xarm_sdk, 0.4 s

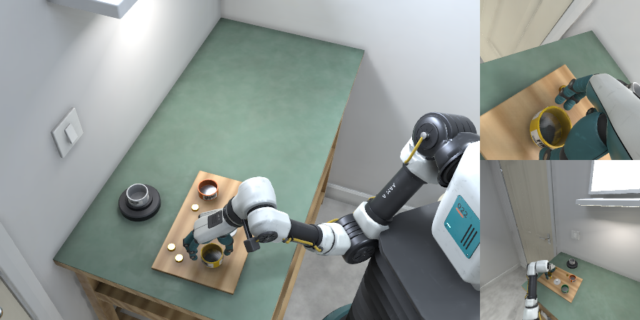R 522 -244 41, 0 0 -100, 97 -25 0, 62, tips 15 10 125, 24 87 126, 6 87 125, -10 40 65, -21 39 59. Base. Camera 661 352 1103, -21 -61 -76, -95 32 1
arm.set_servo_cartesian([522.2, -244.3, 40.6, 179.9, 0.2, 75.3])
arm.set_gripper_position(552)
arm.move_thumb(15.1, 9.9, 124.9)
arm.move_index(23.6, 87.4, 125.7)
arm.move_middle(6.0, 87.0, 125.5)
arm.move_ring(-10.0, 40.3, 64.6)
arm.move_little(-21.1, 39.1, 58.6)
base.move(0.0, 0.0, 0.0)

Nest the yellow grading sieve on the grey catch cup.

arm.set_servo_cartesian([521.6, -244.0, 34.8, 179.8, 0.2, 75.3])
arm.set_gripper_position(583)
arm.move_thumb(14.9, 7.9, 124.8)
arm.move_index(23.4, 86.1, 125.7)
arm.move_middle(6.1, 84.2, 125.3)
arm.move_ring(-10.0, 40.3, 65.8)
arm.move_little(-21.0, 39.1, 59.7)
